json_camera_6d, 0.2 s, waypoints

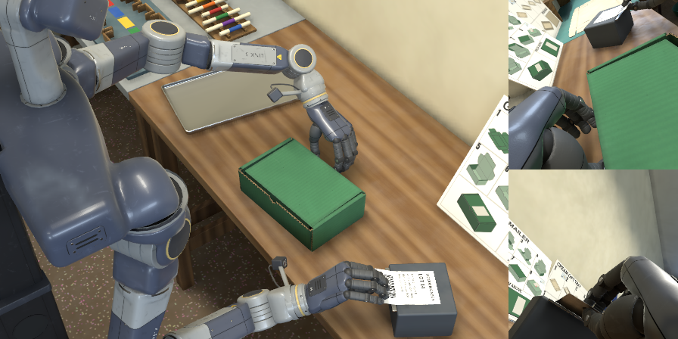R 236 217 1436, 96 18 19, 26 -69 -68, 0, tips 16 43 122, 21 54 125, 4 55 124, -13 54 121, -27 54 109. L 163 -11 1714, -1 86 50, -70 -36 62, 40, tips 15 -19 124, 21 -74 125, 4 -74 125, -12 -75 122, -27 -77 109. Base. Camera 1259, -3 -71 -70
{"right": {"position": [0.236, 0.217, 1.436], "rotation": [-0.011, -0.703, 0.711, 0.264, -0.688, -0.676], "gripper": 0.000, "thumb": [0.016, 0.043, 0.122], "index": [0.021, 0.054, 0.125], "middle": [0.004, 0.055, 0.124], "ring": [-0.013, 0.054, 0.121], "little": [-0.027, 0.054, 0.109]}, "left": {"position": [0.163, -0.011, 1.714], "rotation": [-0.716, 0.347, -0.606, -0.698, -0.365, 0.616], "gripper": 0.040, "thumb": [0.015, -0.019, 0.124], "index": [0.021, -0.074, 0.125], "middle": [0.004, -0.074, 0.125], "ring": [-0.012, -0.075, 0.122], "little": [-0.027, -0.077, 0.109]}, "base": [0.000, 0.000, 0.000]}

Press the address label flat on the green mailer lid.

{"right": {"position": [0.235, 0.209, 1.428], "rotation": [-0.011, -0.704, 0.710, 0.264, -0.687, -0.677], "gripper": 0.000, "thumb": [0.017, 0.052, 0.119], "index": [0.020, 0.047, 0.122], "middle": [0.004, 0.053, 0.123], "ring": [-0.012, 0.052, 0.120], "little": [-0.027, 0.054, 0.109]}, "left": {"position": [0.162, -0.012, 1.714], "rotation": [-0.710, 0.352, -0.610, -0.704, -0.350, 0.618], "gripper": 0.040, "thumb": [0.015, -0.019, 0.124], "index": [0.021, -0.074, 0.125], "middle": [0.004, -0.074, 0.125], "ring": [-0.012, -0.075, 0.121], "little": [-0.028, -0.077, 0.109]}, "base": [0.000, 0.000, 0.001]}
